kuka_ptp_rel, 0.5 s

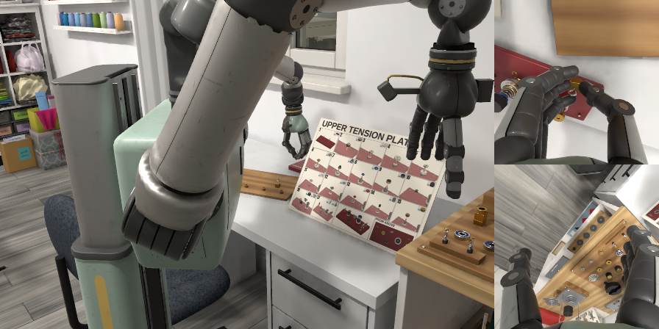R joints 155 18 -123 94 -84 59 60, 467 -131 376, 0 0 -100, 0 100 0, 126, tips 0 -75 145, 23 74 147, 0 74 147, -23 74 147. L joints 15 125 -58 89 -45 37 56, 248 740 89, 8 -3 -100, -90 44 -9, 9, tips 0 12 144, 23 -7 144, 0 -15 147, -23 -6 144. Torso joints 566. Base. Camera 260 -788 629, -12 93 -35, 99 11 -4

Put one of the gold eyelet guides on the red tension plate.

L: PTP_REL {A1 1.36, A2 -2.81, A3 0.97, A4 -7.38, A5 -4.91, A6 0.20, A7 12.98}
L: GRIP(0.0)
L: SET_thumb({thumb_x 0.0, thumb_y 1.1, thumb_z 1.1})
